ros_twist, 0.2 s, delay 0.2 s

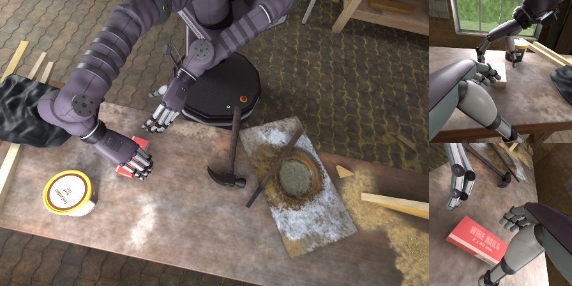R 494 -732 41, 4 -5 -100, 78 62 0, 109, tips 15 -21 138, 21 105 141, 4 101 141, -13 102 137, -28 106 120. L 374 -603 52, -31 -62 -72, -82 55 -13, 114, tips 15 24 137, 21 -109 141, 4 -111 140, -13 -110 136, -28 -111 118. Camera 821 -729 757, -30 31 -90, 55 83 10

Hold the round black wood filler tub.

right_twist: {linear: {x: -0.081, y: 0.018, z: 0.018}, angular: {x: 0.37, y: -0.25, z: -0.58}}
right_gripper: {position: 0.114}
right_thumb: {thumb_x: 0.000, thumb_y: 0.000, thumb_z: 0.000}
right_index: {index_x: 0.000, index_y: 0.000, index_z: 0.000}
right_middle: {middle_x: 0.000, middle_y: 0.000, middle_z: 0.000}
right_ring: {ring_x: 0.000, ring_y: 0.000, ring_z: 0.000}
right_little: {little_x: -0.001, little_y: 0.008, little_z: -0.003}
left_twist: {linear: {x: 0.047, y: 0.065, z: 0.061}, angular: {x: 0.19, y: -0.21, z: -0.03}}
left_gripper: {position: 0.114}
left_thumb: {thumb_x: 0.000, thumb_y: 0.000, thumb_z: 0.000}
left_index: {index_x: 0.000, index_y: 0.000, index_z: 0.000}
left_middle: {middle_x: 0.000, middle_y: 0.000, middle_z: 0.000}
left_ring: {ring_x: 0.000, ring_y: 0.000, ring_z: 0.000}
left_little: {little_x: 0.000, little_y: 0.000, little_z: 0.000}
